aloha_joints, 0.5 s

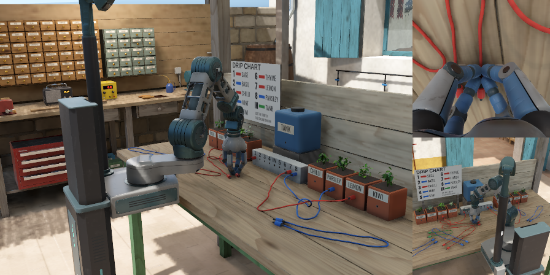R joints 22 -50 24 119 0 37 85, 516 103 860, 1 0 -100, 55 -84 0, 6, tips 0 -12 159, 12 0 160, 0 13 159, -14 0 159. Torso joints 593. Base. Camera -435 -1427 1466, 45 86 -24, 88 -48 -3
[0.382, -0.881, 0.425, 2.069, -0.002, 0.640, 1.491, 0.04, 0.000, -0.012, 0.159, 0.012, 0.000, 0.160, 0.000, 0.013, 0.159, -0.014, 0.000, 0.159, 0.593, 0.000, 0.000, 0.000]

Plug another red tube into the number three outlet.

[0.425, -0.938, 0.356, 2.025, -0.002, 0.758, 1.508, 0.00, 0.000, -0.005, 0.156, 0.004, 0.000, 0.155, 0.000, 0.004, 0.155, -0.006, 0.000, 0.155, 0.593, 0.000, 0.000, 0.000]
